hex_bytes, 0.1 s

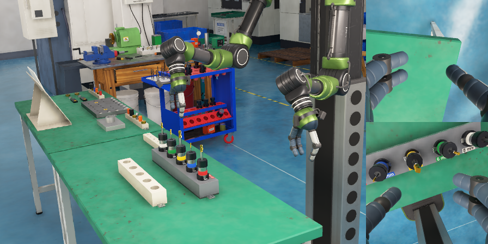R -49 500 1811, -6 98 19, -27 -20 94, 60, tips 0 -39 146, 12 37 147, -12 38 147. L 355 575 1460, 0 100 0, 44 0 -90, 44, tips 0 31 145, 12 -30 147, -12 -30 147. Base. Camera 781, -2 29 96, 100 6 0

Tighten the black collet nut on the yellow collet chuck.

8008017FA800800800857800800800800800800800800800800800800800800800A6E800800800800800800800800800800800800
